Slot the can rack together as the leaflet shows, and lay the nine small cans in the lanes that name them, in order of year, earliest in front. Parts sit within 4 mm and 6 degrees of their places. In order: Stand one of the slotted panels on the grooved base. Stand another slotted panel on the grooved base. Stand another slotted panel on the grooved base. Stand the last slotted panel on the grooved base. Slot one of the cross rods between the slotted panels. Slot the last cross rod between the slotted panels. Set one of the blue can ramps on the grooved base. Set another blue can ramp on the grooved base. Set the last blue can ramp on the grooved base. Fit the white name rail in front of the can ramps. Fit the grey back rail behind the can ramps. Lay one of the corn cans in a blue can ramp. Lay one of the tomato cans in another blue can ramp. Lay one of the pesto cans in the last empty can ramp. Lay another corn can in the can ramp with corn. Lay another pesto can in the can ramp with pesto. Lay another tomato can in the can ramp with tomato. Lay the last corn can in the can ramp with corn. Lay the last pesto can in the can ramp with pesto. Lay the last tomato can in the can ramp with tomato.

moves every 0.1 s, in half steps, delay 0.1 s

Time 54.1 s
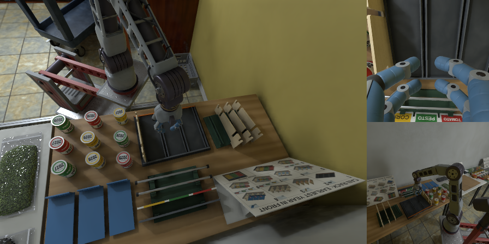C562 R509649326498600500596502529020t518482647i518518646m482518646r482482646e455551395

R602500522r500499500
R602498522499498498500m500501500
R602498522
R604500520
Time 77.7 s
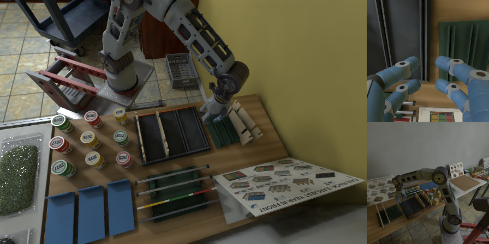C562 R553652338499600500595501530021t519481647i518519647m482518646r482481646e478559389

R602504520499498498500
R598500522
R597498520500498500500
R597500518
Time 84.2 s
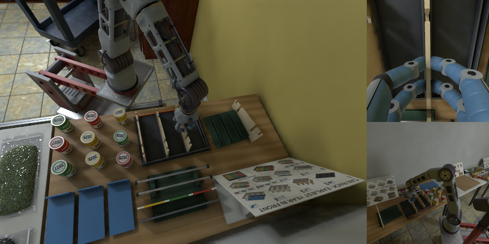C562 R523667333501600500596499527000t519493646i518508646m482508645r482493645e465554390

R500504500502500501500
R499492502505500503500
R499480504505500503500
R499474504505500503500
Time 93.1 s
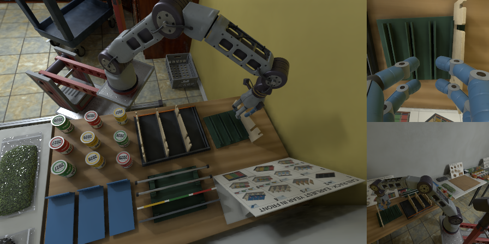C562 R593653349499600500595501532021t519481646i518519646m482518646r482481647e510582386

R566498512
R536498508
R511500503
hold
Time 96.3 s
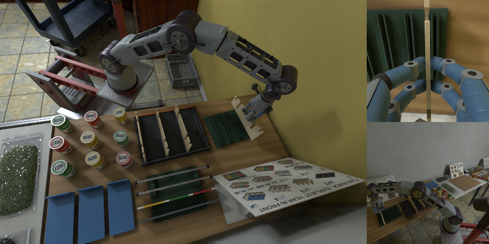C562 R597659347500600501595500532000t519493645i518508646m482508646r482493646e510582385

R394492487502504501500
R394492487502504501500
R396492486502502501500
R396498486502502501500
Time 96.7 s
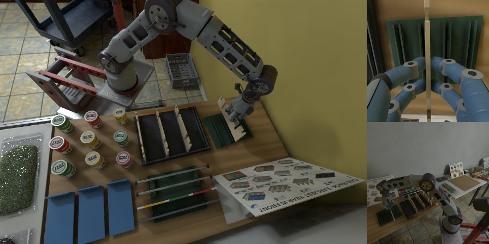C562 R575658344499600502595500530000t519493645i518508646m482508646r482493646e493568386

R397504488502502501500
R399508490502504501500
R416512489
R435514492
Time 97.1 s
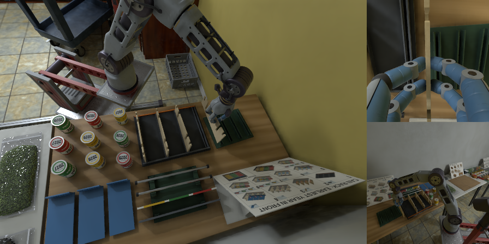C562 R555659342499600504596499528000t519493645i518508646m482508646r482493646e482561388

R465510495501500502500
R489504497
hold
R500498500
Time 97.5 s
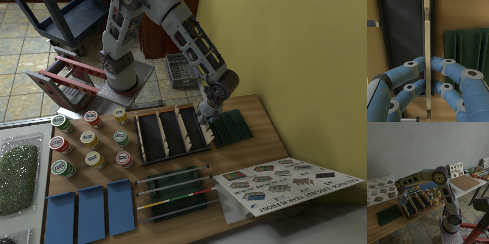C562 R546661341499600504596500528000t519493645i518508646m482508646r482493646e477559388

hold
hold
R500506500
R498512501
R498518501t500523486i500464475m500464475
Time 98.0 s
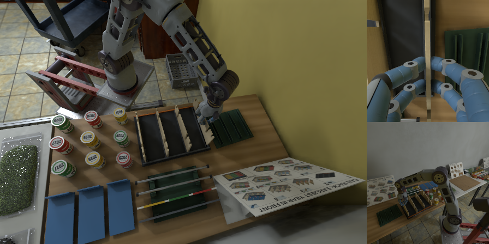C562 R546662341499600504596500528000t519493645i518508646m482508646r482493646e478559388

R500520500
R504514491
R505506482
R502506487498500499500
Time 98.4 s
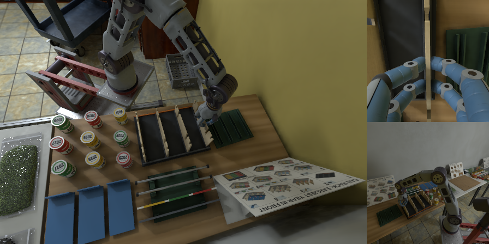C562 R547665339499600504596500528000t519493645i518508646m482508646r482493646e479561386

R501508498496500499500
R499508504493500498500
R498510507
R499506504496500499500
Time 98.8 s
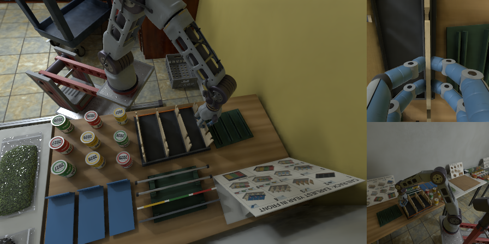C562 R546667339500600501596500527000t519493645i518508646m482508646r482493646e479560387

hold
hold
hold
R498502501t500512494i500480490m500480490r500520490
Rt501500500i500499500m500499500r500501500
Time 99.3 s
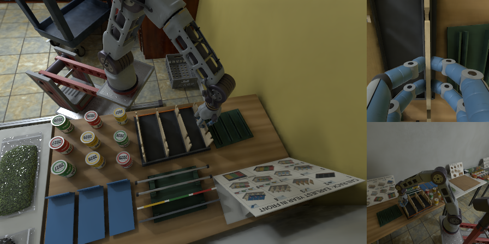C562 R546667340500600500596500528000t519493645i518508646m482508646r482493646e479560388

Rt500499500i500501500m500501500r500499500
R500502500
R500500500t500500499i500500499m500500499r500500499
R500494500t500499499i500500499m500500499
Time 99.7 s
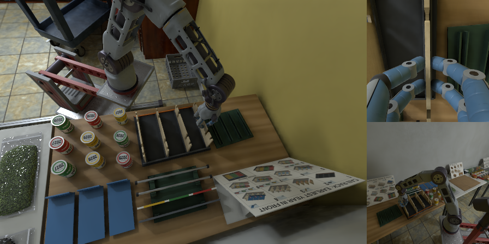C562 R546667340500600500596500528004t519491646i518511646m482510646r482490646e479560388

R500468500t500495500i500504500m500504500r500496500
R496442495500506500500t500497500i500503500m500503500r500497500
R482444468500526500500t500495500i500505500m500506500r500494500
R470462438500548500500t499495501i500506501m500506501r500494501
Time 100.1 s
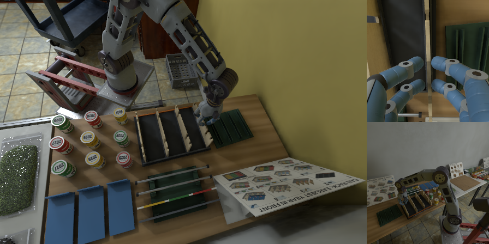C562 R545658337500600500598500520011t519486645i518514646m482514646r482487646e475558389

R461478422500560500500
R457486417500566500500t500497501
R459488416500566500500r500498500
R460488418500566500500t500499500i500501500m500501500
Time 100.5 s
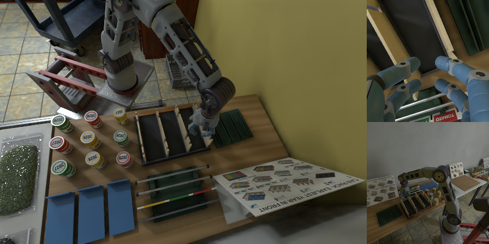C562 R537654322500600500598500478020t518482646i518518647m482518647r482482647e473559384

R458492419501566502500
R457496417500566500500
R458504419498566501500
R461512422498566501500
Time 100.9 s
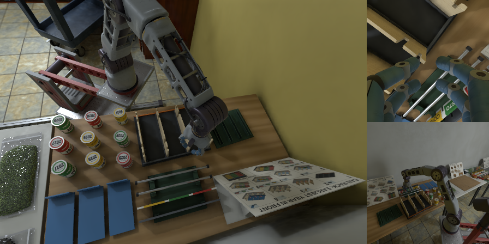C562 R527653301500600501571500430022t518481646i518519647m482519647r482481647e472563373

R466526425500566500500
R469536428500564500500
R471540437499554502500
R478536452498542501500
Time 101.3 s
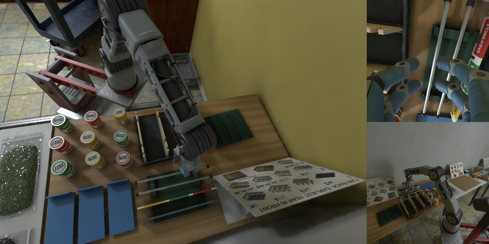C562 R520660286500600501532501405022t518481646i518519647m482519647r482481647e472569362

R488522474498524501500
hold
R500500500500500500500
hold
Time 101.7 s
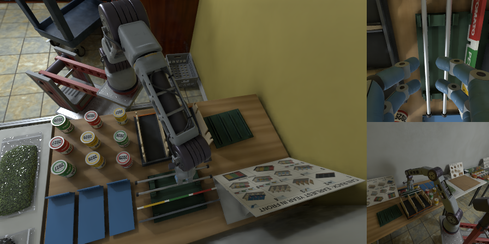C562 R519662283500600501522501402022t518481646i518519647m482519647r482481647e472571360

R498504501
R490520501
R480540497500498500500t500501500i500498500m500498500r500502500
R474558495t500502500i500495499m500495499r500504499
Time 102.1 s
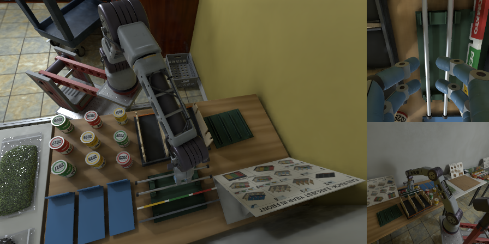C562 R516667283500600501522501403021t518481646i518519647m482519647r482481647e472571359

R474566495500498500500t500507498i500489497m500489497r500510497
R480560497t500501500i500498500m500498500r500502500
R490548501i500502501m500503501r500498501
R496526501
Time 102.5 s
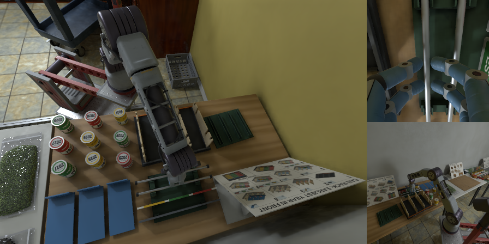C562 R512679282500600501523501403013t518484646i518514646m482514646r482486646e472574355

hold
hold
Rt500501500i500498500m500498500r500502500
Rt500504500i500495500m500494500r500505500
hold
